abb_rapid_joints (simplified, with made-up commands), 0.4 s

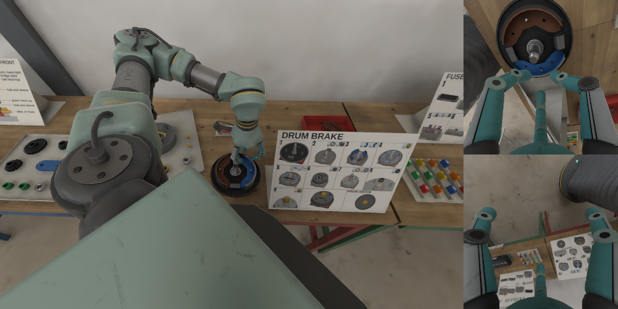R joints -10 123 25 109 -91 110 83, 362 -406 458, 0 0 -100, 0 100 0, 142, tips 0 -82 147, 71 41 147, -71 41 147. L joints 86 67 -101 134 -132 94 102, 352 292 171, 4 -2 -100, 48 88 0, 36, tips 0 26 147, 23 -13 147, -23 -13 147. Torso joints 491. Base. Head 48 54. Camera 74 54 677, 39 44 -81, 74 -67 0
T_ROB_R: MoveAbsJ [-9.8,122.6,24.7,108.5,-91.4,110.3,83.1], v10, fine, tool0;
T_ROB_R: g_MoveTo 142.1;
T_ROB_R: Set_thumb [0.0,-81.8,146.7];
T_ROB_R: Set_index [70.7,40.7,146.7];
T_ROB_R: Set_middle [-70.8,40.7,146.7];
T_ROB_L: MoveAbsJ [85.9,66.8,-100.6,134.1,-131.6,94.2,101.5], v10, fine, tool0;
T_ROB_L: g_MoveTo 36.1;
T_ROB_L: Set_thumb [0.0,26.0,146.6];
T_ROB_L: Set_index [22.8,-12.9,146.9];
T_ROB_L: Set_middle [-22.5,-12.9,146.7];
Set_torso [490.8];
Set_base [0.0,0.0,0.0];
Set_head [47.9,54.0];

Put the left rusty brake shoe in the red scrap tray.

T_ROB_R: MoveAbsJ [-9.8,122.8,24.7,108.2,-91.3,110.5,82.9], v10, fine, tool0;
T_ROB_L: MoveAbsJ [90.6,73.2,-106.0,136.2,-129.6,92.6,82.1], v100, fine, tool0;
T_ROB_L: g_MoveTo 36.3;
T_ROB_L: Set_thumb [0.0,26.3,146.5];
T_ROB_L: Set_index [22.7,-12.7,147.0];
T_ROB_L: Set_middle [-22.6,-12.3,146.8];
Set_torso [488.7];
